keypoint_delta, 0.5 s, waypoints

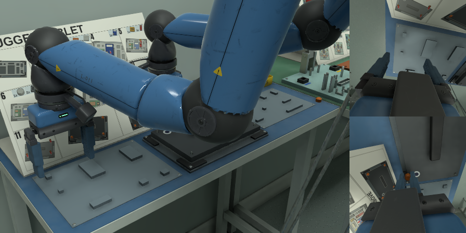R -28 433 846, 1 100 1, 63 0 -77, 16. L -214 420 640, 0 100 0, 78 0 63, 94. Base. Camera 487, 0 45 89, 100 0 0

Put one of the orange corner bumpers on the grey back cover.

R488501477508499488489499512 L500500500 B500500500
